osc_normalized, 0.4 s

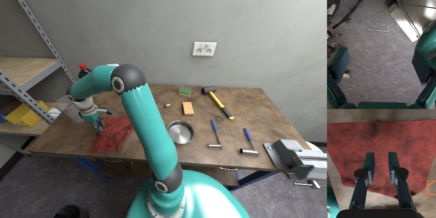R 436 -423 66, 1 0 -100, 14 -99 0, 22. L 400 220 197, 0 0 -100, -71 -71 0, 96. Camera 67 -80 595, 5 -68 -73, -100 -7 0

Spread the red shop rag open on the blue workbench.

[-0.006, 0.009, -0.118, 0.005, 0.012, 0.000, -0.29, 0.000, 0.000, 0.000, 0.000, 0.000, 0.000, -1.00]
